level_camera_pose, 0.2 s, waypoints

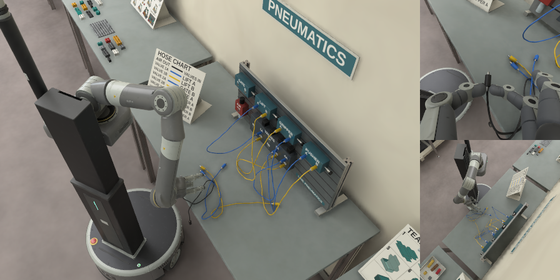R -171 1459 975, 17 69 71, 99 -14 -10, 5, tips 0 -20 160, 30 95 176, 0 9 161, -30 100 175. Base. Camera 1515, -2 76 64, 100 2 0
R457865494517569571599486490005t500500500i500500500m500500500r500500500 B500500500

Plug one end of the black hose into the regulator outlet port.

R460866495521568570598486484000t500524483i500499500m500466471r500499500
